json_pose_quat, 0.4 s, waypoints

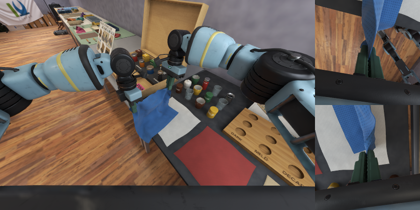R 614 -58 974, -14 12 -98, 78 63 -3, 3. L 480 106 955, -11 -2 -99, -78 -62 10, 2. Base. Head 0 49. Camera 187 0 1319, 66 0 -75, 0 -100 0
{"right": {"position": [0.614, -0.058, 0.974], "rotation": [0.089, -0.432, -0.897, -0.027], "gripper": 0.003}, "left": {"position": [0.480, 0.106, 0.955], "rotation": [0.033, 0.900, -0.433, -0.045], "gripper": 0.002}, "base": [0.000, 0.000, 0.000], "head": [0.002, 0.851]}

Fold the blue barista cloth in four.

{"right": {"position": [0.636, -0.041, 0.950], "rotation": [0.066, -0.431, -0.898, -0.056], "gripper": 0.006}, "left": {"position": [0.500, 0.124, 0.931], "rotation": [0.010, 0.901, -0.433, -0.034], "gripper": 0.000}}
